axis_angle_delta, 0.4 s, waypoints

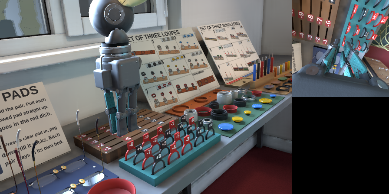R 582 104 74, 1 0 -100, -99 11 -1, 13. Camera 198 463 294, 63 -72 -30, -77 -64 -8

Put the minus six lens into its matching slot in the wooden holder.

position: -1.2 1.1 -1.0; rotation: 0.73 0.55 0.41 0.5
